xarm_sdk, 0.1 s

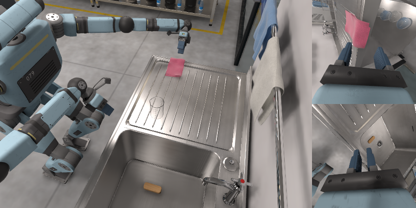R 557 -119 1035, 60 11 -79, 74 -45 50, 17. L 741 566 924, 3 -87 -49, -2 49 -87, 60. Camera 944 -663 1831, -19 62 -76, 96 29 0
right.set_servo_cartesian([557.3, -119.1, 1034.7, 147.5, -20.7, 71.3])
right.set_gripper_position(154)
left.set_servo_cartesian([740.6, 565.6, 923.8, -119.6, 0.1, -178.0])
left.set_gripper_position(540)

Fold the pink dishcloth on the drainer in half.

right.set_servo_cartesian([556.8, -119.4, 1035.0, 147.5, -20.7, 71.3])
left.set_servo_cartesian([740.6, 565.5, 923.9, -120.1, -0.1, -178.1])
